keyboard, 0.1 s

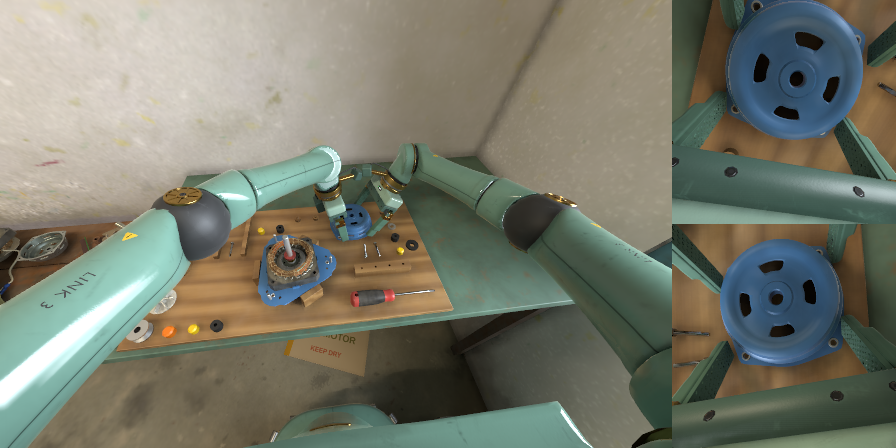R 84 491 454, -50 86 -13, -25 0 97, 110. L 7 492 437, 20 98 6, 27 0 -96, 110. Base. Camera 523, 0 75 66, 100 0 0

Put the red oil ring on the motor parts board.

R> d2 r8 w1 L> a2 r9 s1
